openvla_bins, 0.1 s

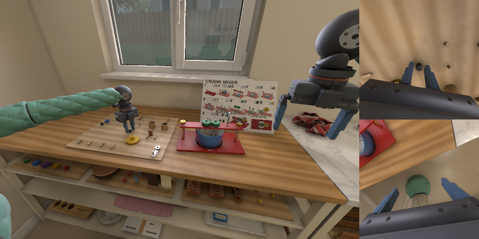R 323 25 371, 0 88 47, 93 17 -33, 110. L -283 57 811, 1 88 48, 67 -36 65, 28. Base. Camera 460, 0 -88 -48

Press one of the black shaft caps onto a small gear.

128 128 128 128 128 128 255 128 128 128 128 128 128 20 128 128 128
